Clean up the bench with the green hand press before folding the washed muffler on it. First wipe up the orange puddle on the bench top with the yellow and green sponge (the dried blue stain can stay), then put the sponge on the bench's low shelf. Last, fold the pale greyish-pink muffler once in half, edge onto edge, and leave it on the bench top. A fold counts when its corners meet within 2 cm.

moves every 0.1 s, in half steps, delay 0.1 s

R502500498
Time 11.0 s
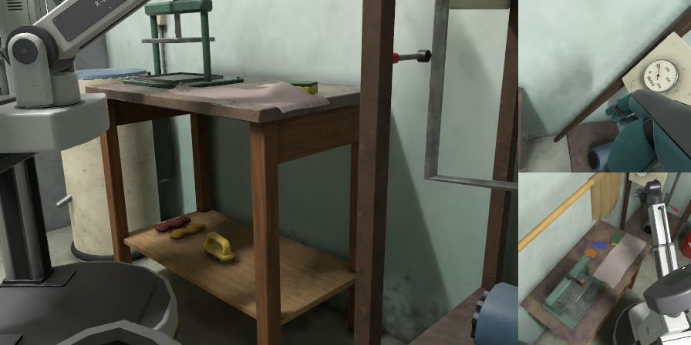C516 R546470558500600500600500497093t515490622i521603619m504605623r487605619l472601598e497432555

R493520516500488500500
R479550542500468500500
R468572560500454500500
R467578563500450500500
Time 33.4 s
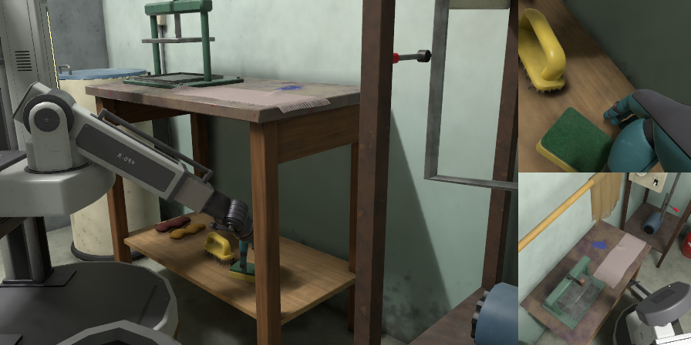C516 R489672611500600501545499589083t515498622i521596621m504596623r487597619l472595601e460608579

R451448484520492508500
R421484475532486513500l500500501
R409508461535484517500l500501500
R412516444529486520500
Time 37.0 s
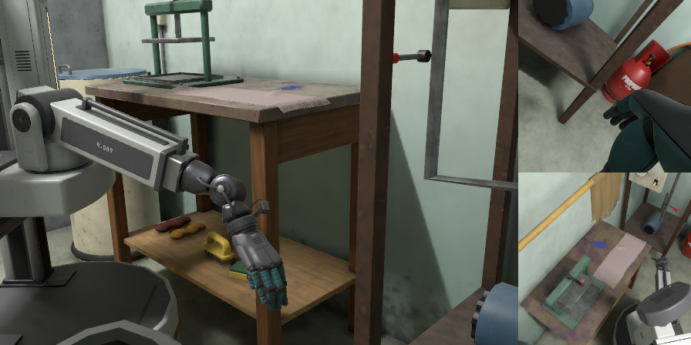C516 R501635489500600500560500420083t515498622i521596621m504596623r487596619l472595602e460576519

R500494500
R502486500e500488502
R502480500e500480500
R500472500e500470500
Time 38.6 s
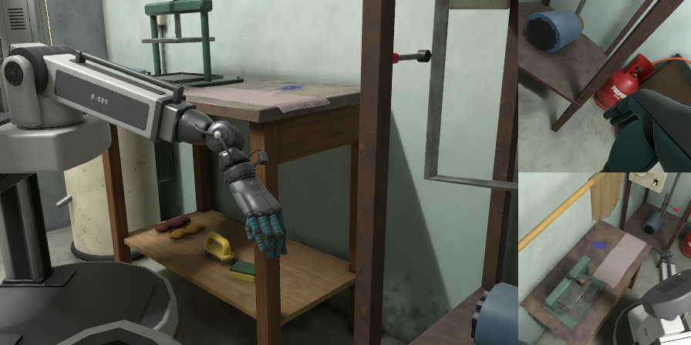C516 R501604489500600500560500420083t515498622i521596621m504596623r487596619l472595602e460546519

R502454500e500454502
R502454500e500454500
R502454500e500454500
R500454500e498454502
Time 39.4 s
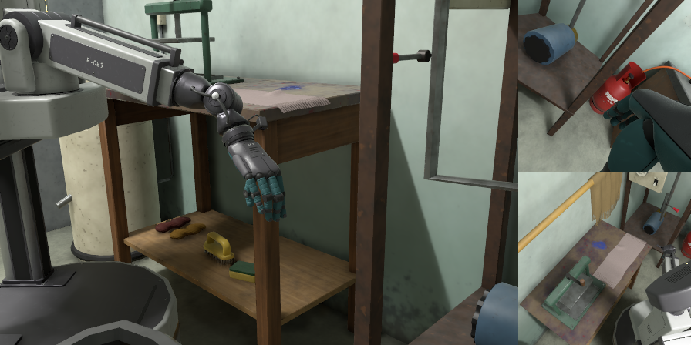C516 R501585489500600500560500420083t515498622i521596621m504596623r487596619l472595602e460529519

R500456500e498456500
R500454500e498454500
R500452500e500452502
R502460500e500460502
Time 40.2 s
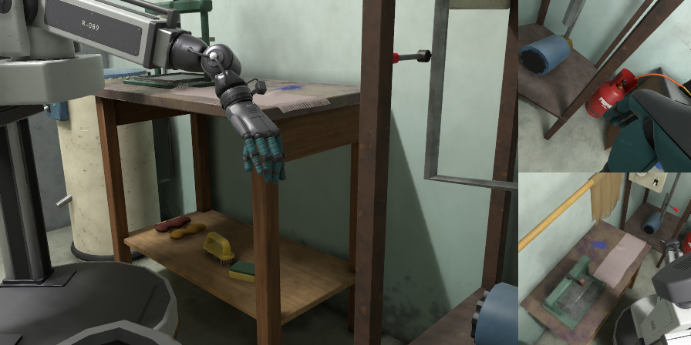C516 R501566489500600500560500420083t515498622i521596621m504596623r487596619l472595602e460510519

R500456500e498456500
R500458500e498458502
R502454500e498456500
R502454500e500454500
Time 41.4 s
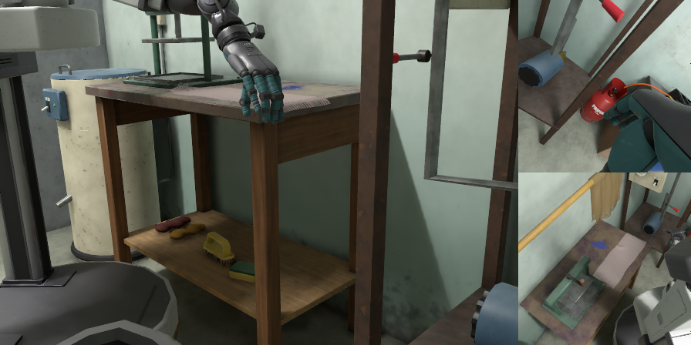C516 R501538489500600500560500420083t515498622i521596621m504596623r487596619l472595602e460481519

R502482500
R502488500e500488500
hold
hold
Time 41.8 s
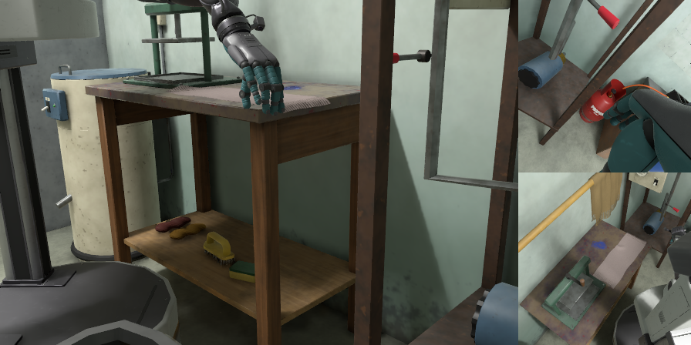C516 R501535489500600500560500420083t515498622i521596621m504596623r487596619l472595602e460477519

hold
hold
R522506534515500513500i500499501m500499500r500498500l500499500
R545512572530498524500t500504500i500495501m500496500r500494500l500496502
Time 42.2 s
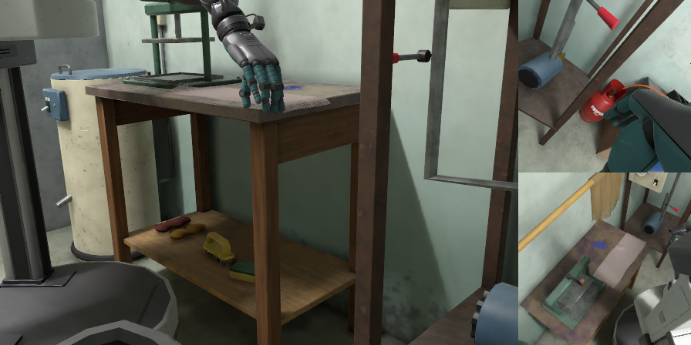C516 R502535492497600504560505420083t515498622i521596621m504596623r487596619l472595602e463476519

R559514589536494531500t500507500i500492502m500492500l500495502
R557514590538494531500t500510500i500496501m500496500r500494500l500494502
R557514590538494531500t500503500i500497501m500496500r500495500l500498501
R557516590538496533500t500502500i500496501m500496500
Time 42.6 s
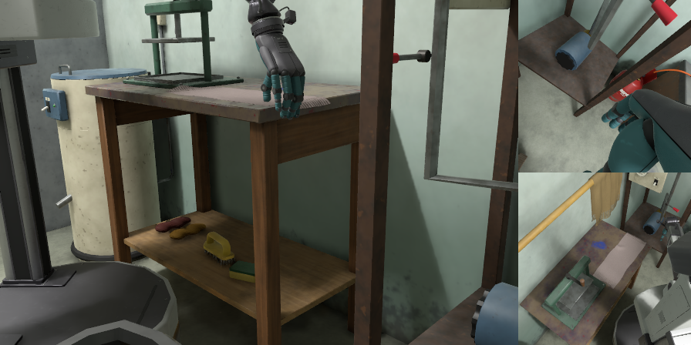C516 R512538509478594526558534426069t515506622i521590623m504590623r487589619l472589604e478475522

R557516590538496533500t500501500
R557516590540494530500t500502500l501498501
R555516590540494530500i499500500
R555518590538496531500t501511499i499495500m500496499
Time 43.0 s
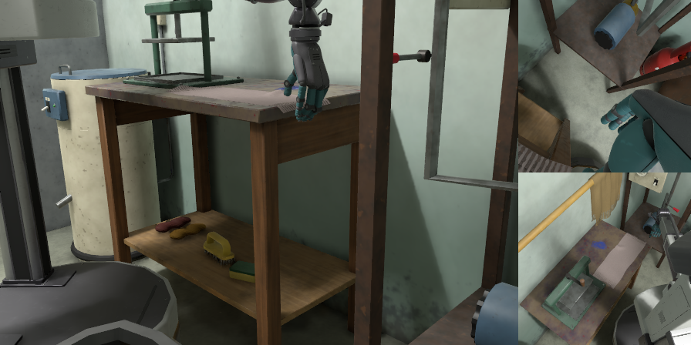C516 R523541529457577548549564441063t515508622i521586623m504587623r487587619l472589604e501477524

R555518590538496531500t500501500i500500499m500499500
R552518585537496529500t500507499i500498500m500498500
R535510554525498519500t500496500i500503500m500502500
Ri500502500
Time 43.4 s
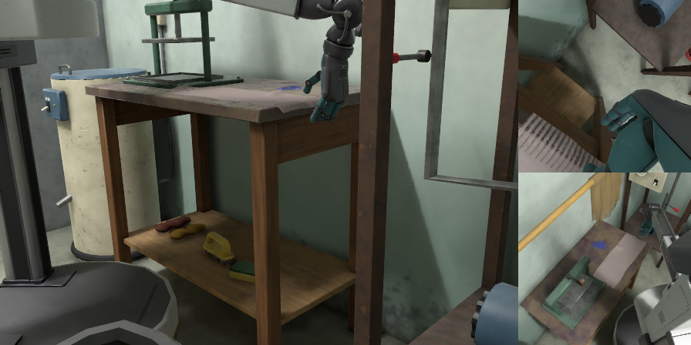C516 R533544547442552563535585461056t515513622i521584623m504585623r487587619l473588605e524486528

R500500502
hold
hold
hold
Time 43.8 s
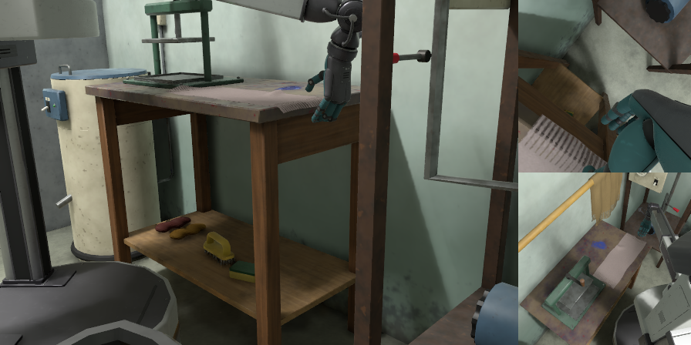C516 R533544548442550564534586463061t515510622i521586623m504586623r487587619l473588605e527488529

R489504513t500503500i500496500m500497500r500496500l500497501
R476508528t500507500i500492500m500493500r500492500l500494502
R468508532t500510500i500490500m500490500r500490500l500491502
R472506529t500509500i500489500m500489500r500489500l500490502
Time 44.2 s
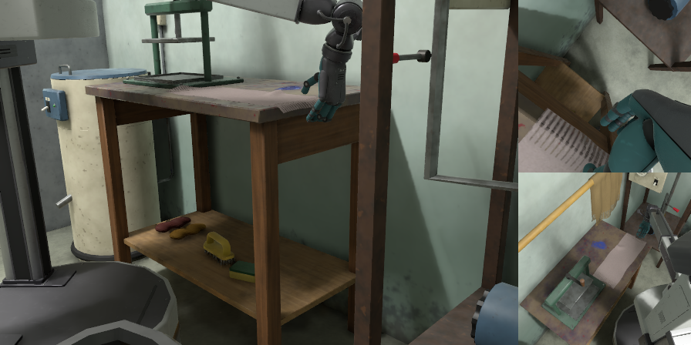C516 R530545552442550564534586463052t515514622i521581623m504582623r487581619l473584606e524488531

R480504523t500506500i500489500m500489500r500489500l500489501
R487500515t500504500i500489500m500489500r500489500l500491501
R493496506t500504500i500495500m500490500r500495500l500492500
R500492500t500505500i500495500m500495500r500495500l500493500
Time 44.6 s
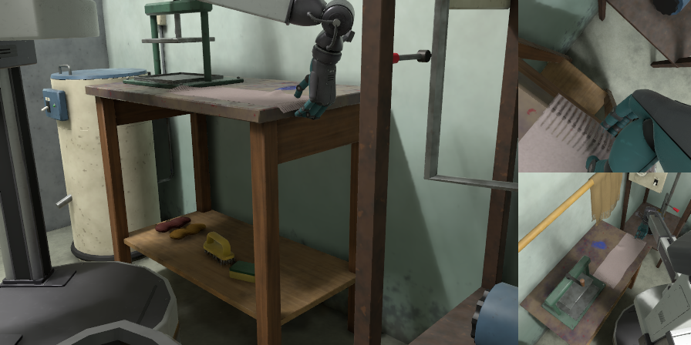C516 R526545557442550564534586463031t515522622i521567623m504568623r487568619l472571608e520489536

R503490497t500508500i500499500m499500500r500496500
R502490498t500505500m500501500r500497500
R502490498t500505500m500502500
R503490497t500503499i500495499m500497499r500498500l500498500
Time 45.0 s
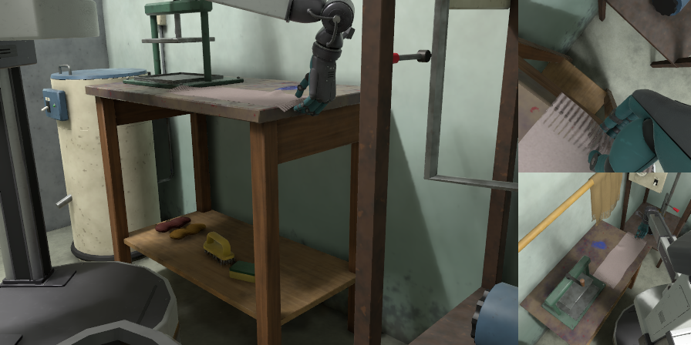C516 R526543556442550564534586463023t515528622i521566623m504567623r487564619l472565608e520487536

R503490497t501511496i500491498m500494498r500494500l500495500
R503492497t499502500i500498500m500496500r500500501l500501500
R503492495t500505499i500498500m501500500r500499500l500499500
R501492496t501509497i500496499m500499500r500499500l500499500
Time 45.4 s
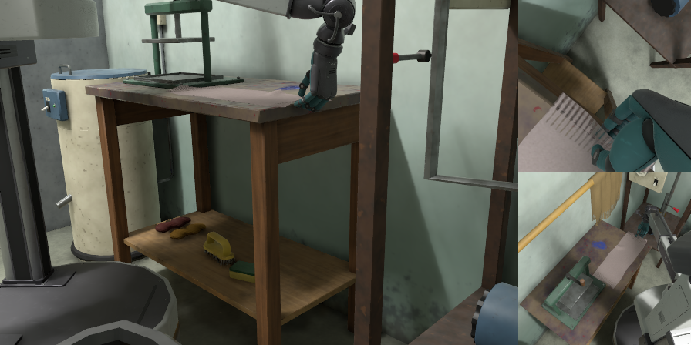C516 R527542556442550564534586463012t516535621i521561622m504563622r487561620l472563608e520486535

R502494498t500499500i500501500m500500501r500501500l500501500
Rt499495502i500504501r500503500
Rl500503500
hold
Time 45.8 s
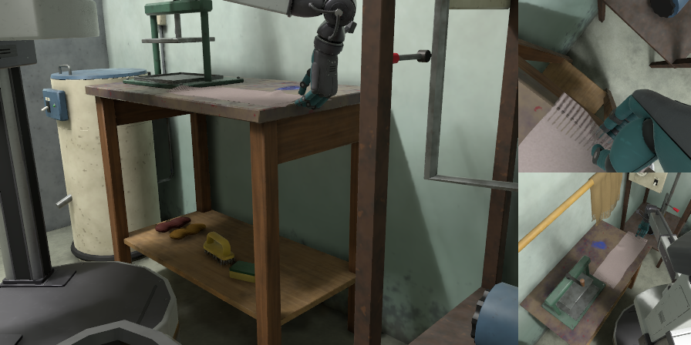C516 R527541555442550564534586463013t515535621i521562623m504563623r487563620l472564608e520485535

hold
hold
R502502498t500504500i500496499m500495499r500496500l500497500
R502504498t500506500i500495499m500494499r500494500l500496500
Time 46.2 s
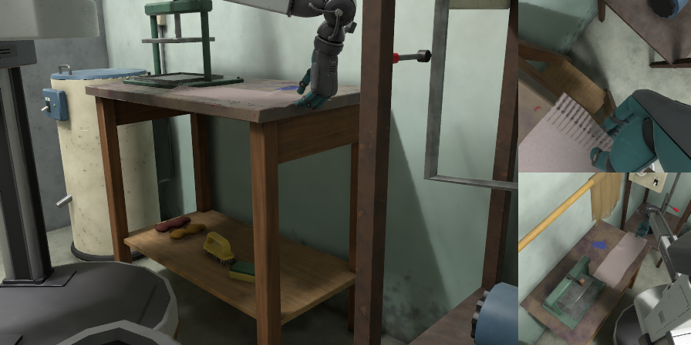C516 R527541555442550564534586463014t515533622i521563623m504562623r487563620l472565608e520485535

R503504497m500494500l500496500
R503504497t500505500i500499500m500495500r500494500l500496500
R503504495t500504500m500495500r500494500l500496500
R501504496t500504500m500495500r500494500l500496500
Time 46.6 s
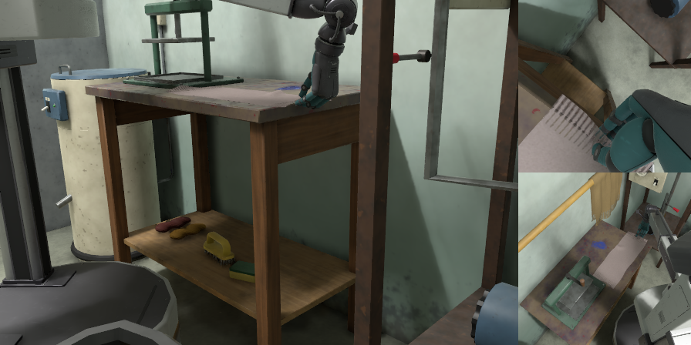C516 R527542555442550564534587463002t515540622i521559622m504555623r487555620l472560608e521485534

R502502498t500504500i500497499m500495500r500494500l500496499
R502498500t500505500i500496499m500495500r500494500l500495499
R502496500t500505499m500495499
R502494498t500506499i500502501m500495499l501500500
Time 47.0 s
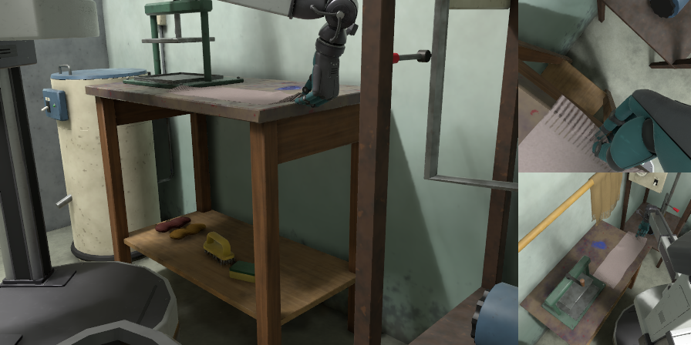C516 R528542555442550564534586463000t515541623i521557622m504552624r487549620l472555607e521486534

R508484490t500503499l501501500
R516474482498500498500i500499500
R526472472490500492500i500496499
R533476466484500485500
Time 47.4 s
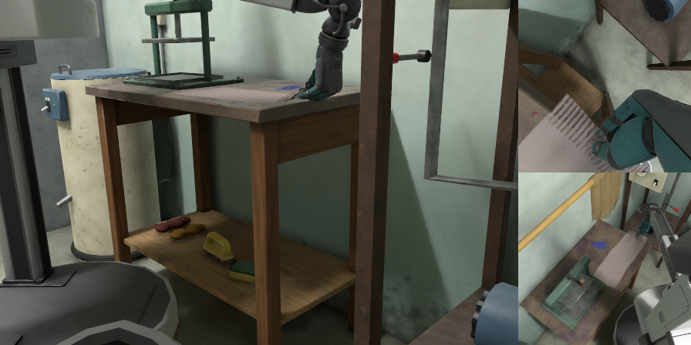C516 R531537551443554562536584460000t515541623i521558622m503551624r487547620l473555607e523481532

R536480461482500482500i500496499
R534482462482500482500
R521490477487500489500l500504501
R508496492i500496499l500505501
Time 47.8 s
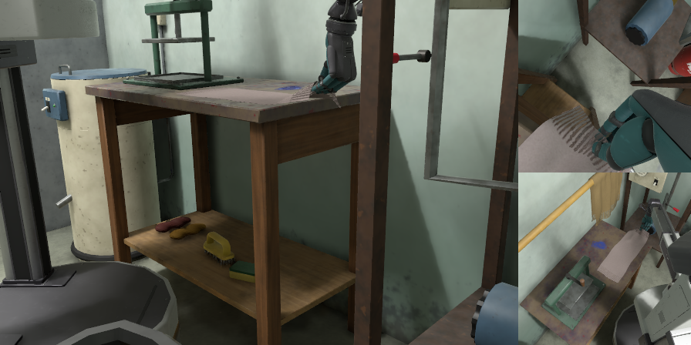C516 R537534544449566555545575451000t515541623i521556621m503551624r487547620l473555607e523476531

Ri500496499
Ri500496499
Ri500496499
Ri500496499
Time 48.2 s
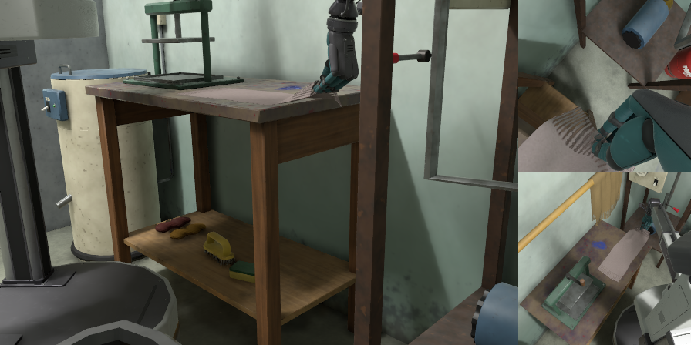C516 R538534544450567555545574451000t515541623i521554621m503550624r487547620l473560608e524475532

Ri500495499
Ri500498499l500499500
R498498502498500498500t500510496i499497499m501495498l500498500
R480474521487496487500t501516493i499494498m501494497
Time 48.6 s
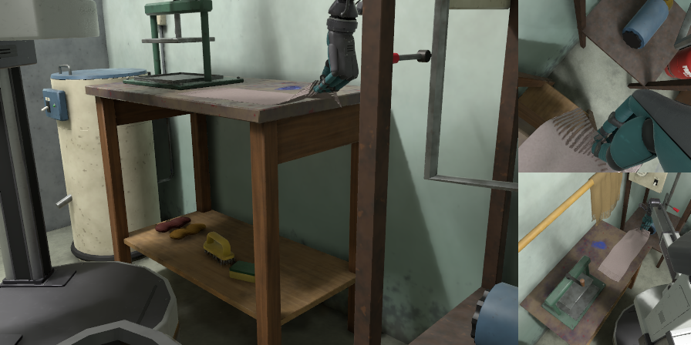C516 R538534544450567555545574450000t515540624i522553621m504550624r487547620l472559608e523475532

R457446546473492471500t502519491i499492497m501493496l500498500
R440434563468490466500
R435440568471490472500
R436450570476490477500l500499500
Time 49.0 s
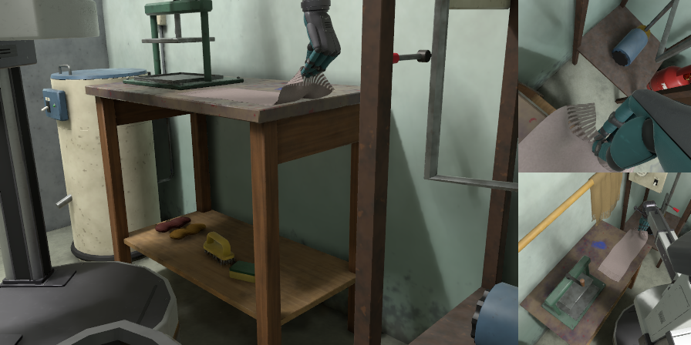C516 R529524553462584538561554441000t516542623i521552620m504550624r487547620l472557608e507465546

R436458570481490480500
R434464572480490486500
R433470574479490490500l500499500
R433478574478492495500
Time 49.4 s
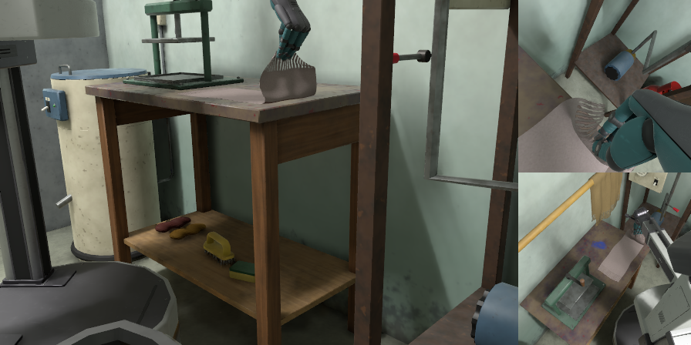C516 R515515568472594521571535439000t516542623i521552620m504550624r487547620l472556607e485457566

R431486577477494497500
R433492576476494501500l501499500
R433496576478494503500
R433502576483496506500
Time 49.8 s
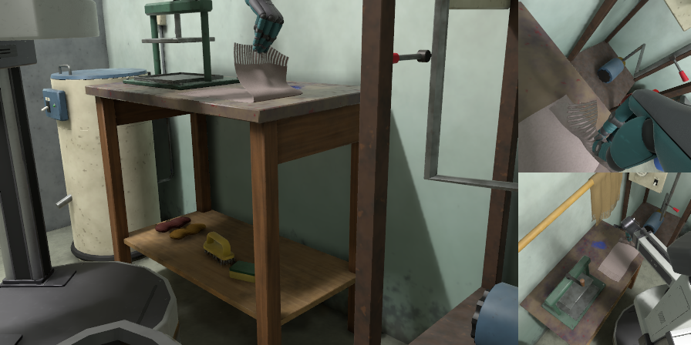C516 R501512584473596502575522438000t516542623i521552620m504550624r487547620l472555607e469455587

R433508574488496509500
R434514572492496512500
R438520569499498513500
R443528566503498512500
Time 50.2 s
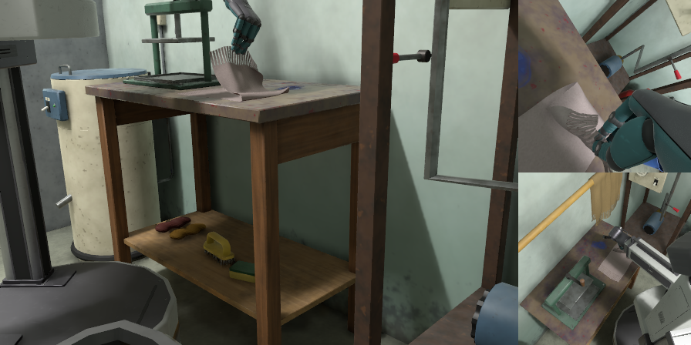C516 R486514600469595493576520438000t516542623i521552620m504550624r487547620l473555607e458457604

R448532561505500511500
R453536556506500509500
R458540550508500507500
R461544548507502505500
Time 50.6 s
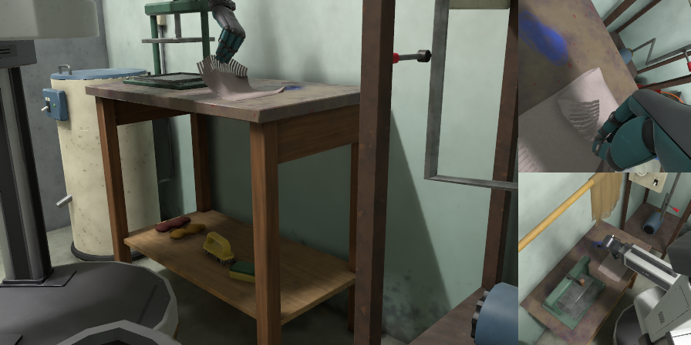C516 R475521613464593495575526439000t516542623i521553620m504550624r487547620l473555607e451461614

R465544545509502502500
R468542540509502502500
R471540535506502501500
R479534527506502499500
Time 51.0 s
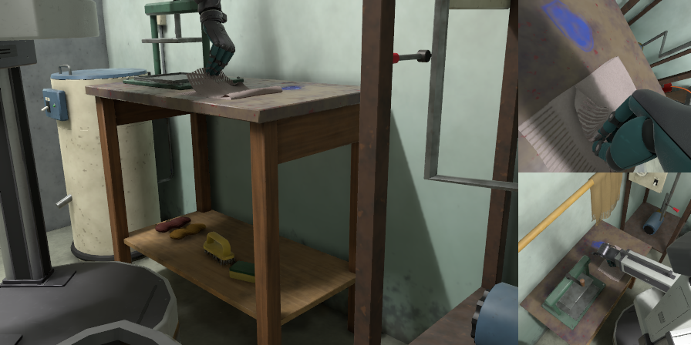C516 R467530623463593500574530439000t516542623i521553620m504550624r487547620l473555607e446468620

R484530518506502499500
R487526513
R488524511504500499500
R493514506
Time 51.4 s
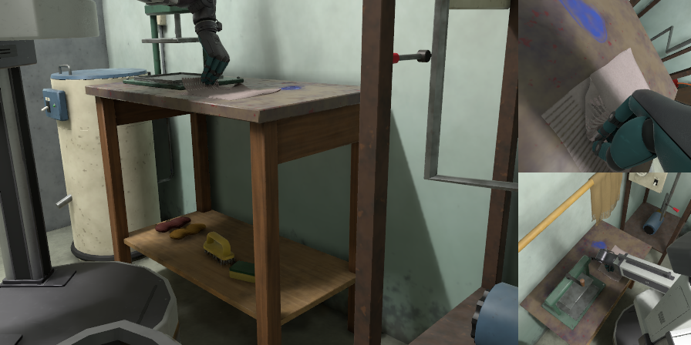C516 R463538628464593503574531440000t516542623i521553620m504550624r487547620l473555607e441474623

hold
hold
hold
hold
